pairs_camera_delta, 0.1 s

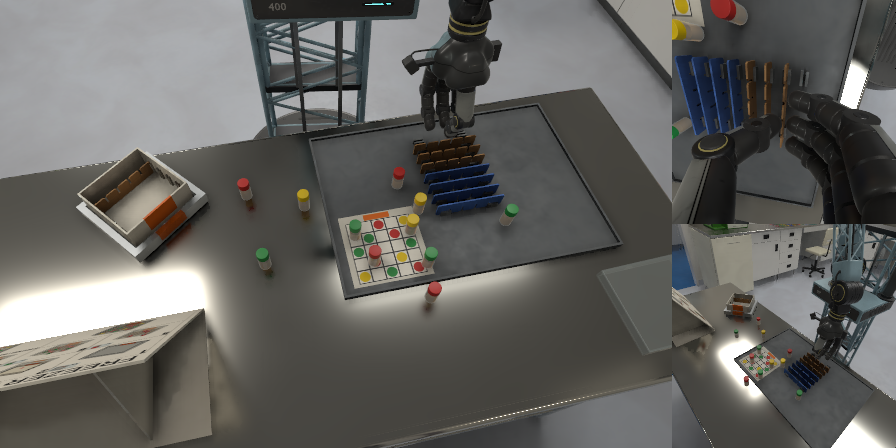R 212 -192 847, 3 63 78, -21 -76 62, 4, tips 0 -15 176, 30 13 178, 0 13 178, -30 13 178. Camera 1583, 0 -51 -86

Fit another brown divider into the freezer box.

position x=+2 y=+5 z=+6 rotation rx=+0.0 ry=+0.0 rz=+0.1 grip=+1 thumb thumb_x=+0 thumb_y=+0 thumb_z=+1 index index_x=+0 index_y=+0 index_z=+0 middle middle_x=+0 middle_y=+0 middle_z=+0 ring ring_x=+0 ring_y=+0 ring_z=+0
